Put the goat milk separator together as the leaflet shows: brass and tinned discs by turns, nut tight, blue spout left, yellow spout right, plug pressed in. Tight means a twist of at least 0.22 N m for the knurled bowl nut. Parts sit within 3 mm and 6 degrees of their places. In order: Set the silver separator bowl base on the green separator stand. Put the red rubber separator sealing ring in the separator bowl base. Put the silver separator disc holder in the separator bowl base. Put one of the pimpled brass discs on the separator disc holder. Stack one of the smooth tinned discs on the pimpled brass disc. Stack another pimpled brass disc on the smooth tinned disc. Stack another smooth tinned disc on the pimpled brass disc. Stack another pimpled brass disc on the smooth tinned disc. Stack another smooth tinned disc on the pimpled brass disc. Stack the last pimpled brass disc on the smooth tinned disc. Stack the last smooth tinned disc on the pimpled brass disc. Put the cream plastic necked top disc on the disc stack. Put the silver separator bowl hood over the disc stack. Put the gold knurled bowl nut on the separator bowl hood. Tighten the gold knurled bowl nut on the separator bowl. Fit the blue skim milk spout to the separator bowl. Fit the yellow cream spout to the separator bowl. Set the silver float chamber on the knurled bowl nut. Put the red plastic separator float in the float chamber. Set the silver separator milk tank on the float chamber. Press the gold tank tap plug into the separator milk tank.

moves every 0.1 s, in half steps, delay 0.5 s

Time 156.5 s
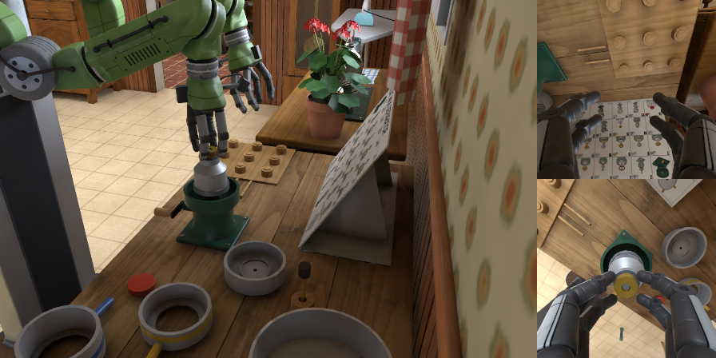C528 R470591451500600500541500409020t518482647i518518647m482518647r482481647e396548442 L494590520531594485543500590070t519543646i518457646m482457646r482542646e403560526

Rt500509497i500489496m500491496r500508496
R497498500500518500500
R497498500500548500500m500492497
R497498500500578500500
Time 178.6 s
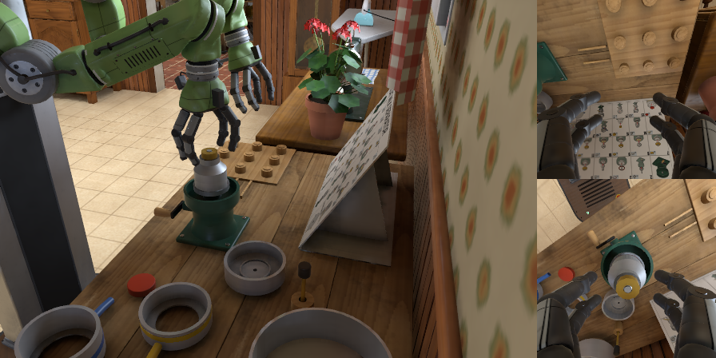C528 R470592451501600500571499570087t519448647i518551647m482551647r482450647e396550442 L494590520531594485543500590070t519543646i518457646m482457646r482542646e403561526

Rt500498499
Rt500500499
R496486496
R493462493
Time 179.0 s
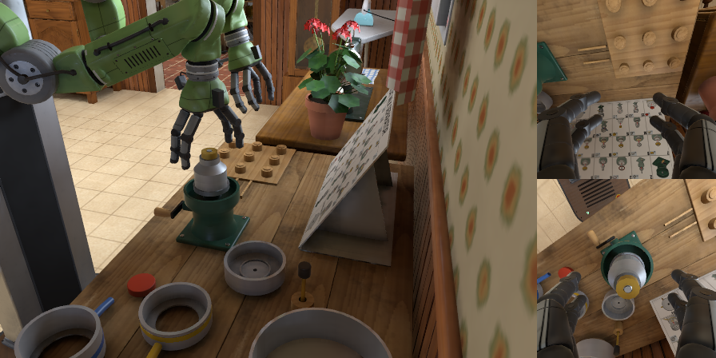C528 R470592451501600500571499570126t519428647i518572646m482572646r482429646e396550442 L494590520531594485543500590070t519543646i518457646m482457646r482542646e403561526

R484454477
R473468457
R464486441
R456492426
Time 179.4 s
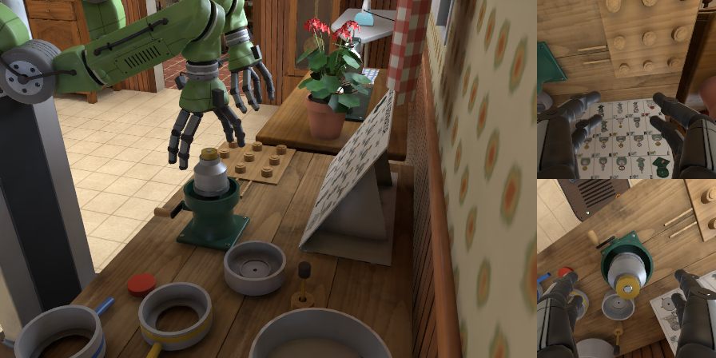C528 R470591451501600500571500570126t519427646i518573647m482573646r482427646e396550442 L494590520531594485543500590070t519543646i518457646m482457646r482542646e403561526

R449496414
R444500405
R444506402
R445514403499502501500
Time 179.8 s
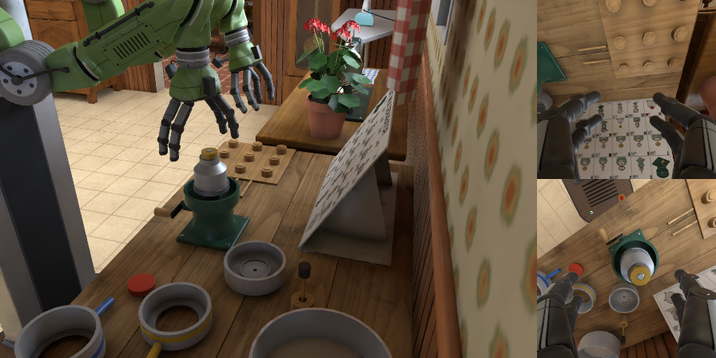C528 R465585441501600501571499570126t519427646i518573647m482573646r482427646e393551439 L494590520531594485543500590070t519543646i518457646m482457646r482542646e403561526

R445522406
R446530408
R448538409
R449546411
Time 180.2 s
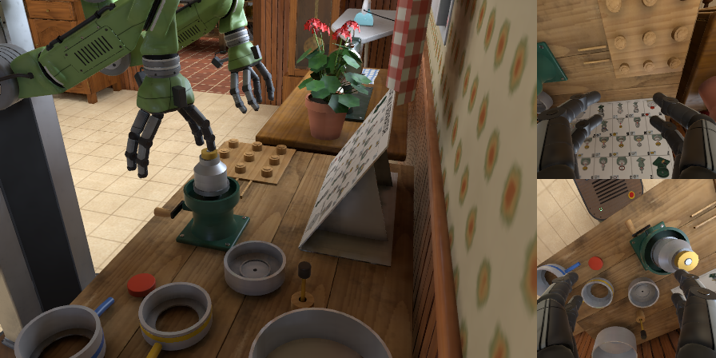C528 R453585421501600501571499570126t519427646i518573647m482573646r482427646e383551433 L493590520531594485543500590070t519543646i518457646m482457646r482542646e403561526

R449552414
R450556418
R453560421497502500500
R454562422
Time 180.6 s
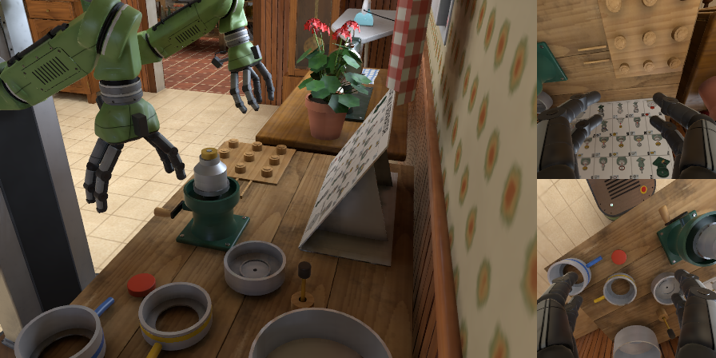C528 R444591404501600501572499570126t519427646i518573647m482573646r482427646e375554429 L494590520531594485543500590070t519543646i518457646m482457646r482542646e403561526

R454564422
R456562424
R458560427
R466554444
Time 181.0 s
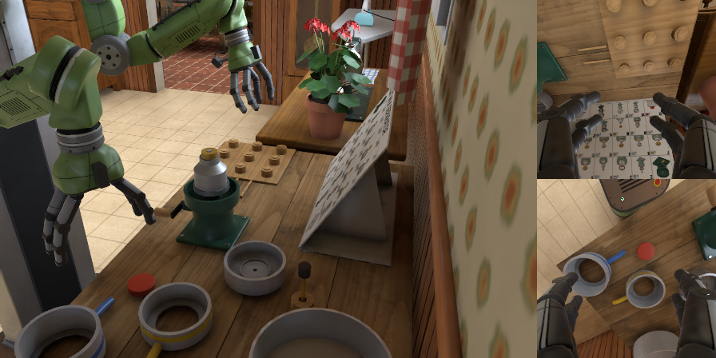C528 R433603386500600501572499570126t519427646i518573647m482573646r482427646e370557427 L493590520531594485543500590070t519543646i518457646m482457646r482542646e403561526

R481544468
R492528488
hold
hold
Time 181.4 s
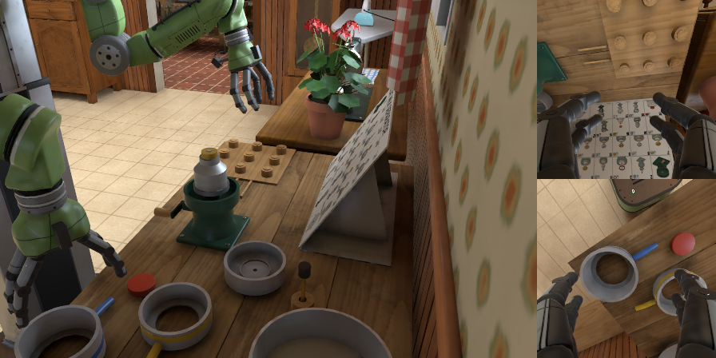C528 R424617369500600501572499569126t519427646i518573647m482573646r482427646e369558423 L493590520531594485543500590070t519543646i518457646m482457646r482542646e403561526

Re504482499
hold
hold
R500500500
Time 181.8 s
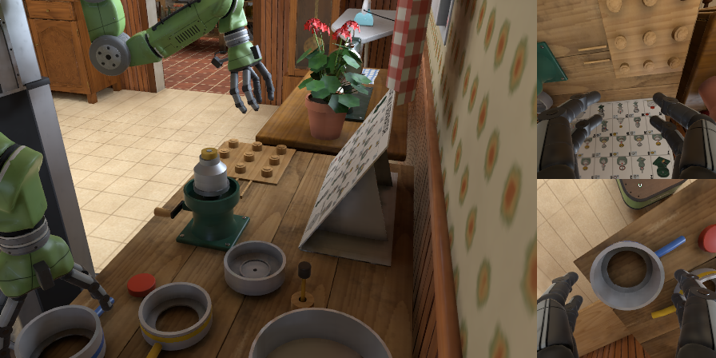C528 R422623365500600500572499569126t519427646i518573647m482573646r482427646e369558421 L493590520531594485543500590070t519543646i518457646m482457646r482542646e403561526

hold
R500500503
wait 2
R497520500e503516497 Le508516500
R497540500500502500500
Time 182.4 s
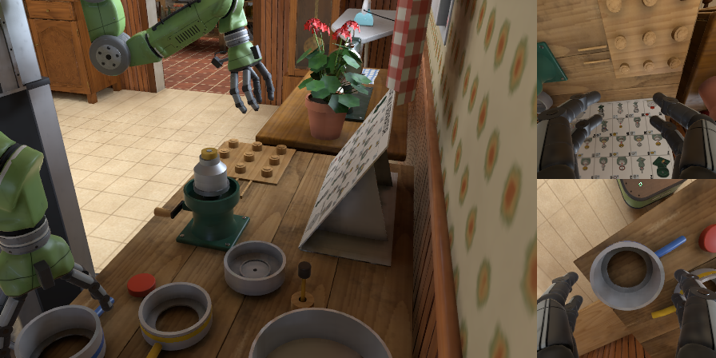C528 R422623365500600500572500569126t519427646i518573647m482573646r482427646e369558422 L493590520531594485543500590070t519543646i518457646m482457646r482542646e403561526

R499542501
R500530500500500500500
R499518501
hold
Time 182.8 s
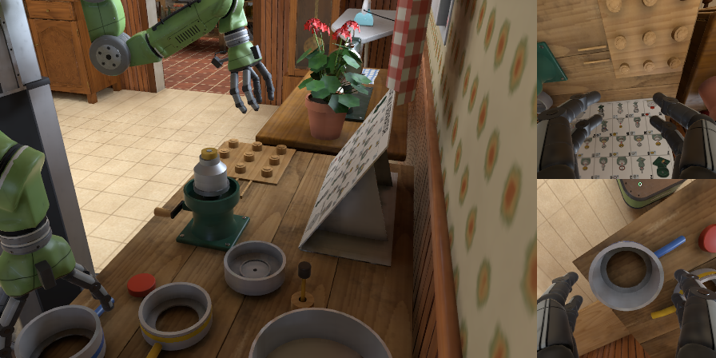C528 R422624365501600500572500569126t519427646i518573647m482573646r482427646e369559422 L493590520531594485543500590070t519543646i518457646m482457646r482542646e404562526

hold
Rt500504500i500498499m500496500r500504500
Rt500509500i500492499m500491500r500509500
Rt500512500i500489500m500488500r500512500
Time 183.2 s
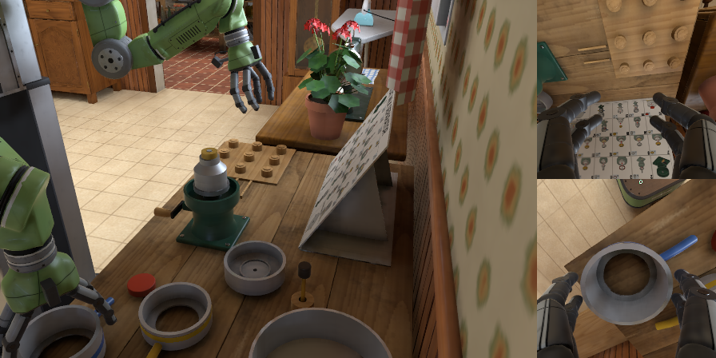C528 R422632365500600500573500569126t519427646i518573647m482573646r482427646e370560421 L494590520531594485543500590070t519543646i518457646m482457646r482542646e404563526

Rt500502501i500496501m500496501r500504501
Rt500506502i500489503m500489503r500511503
Rt500514503i500479504m500478504r500521504
R499496501t500519502i500472503m500472503r500528502
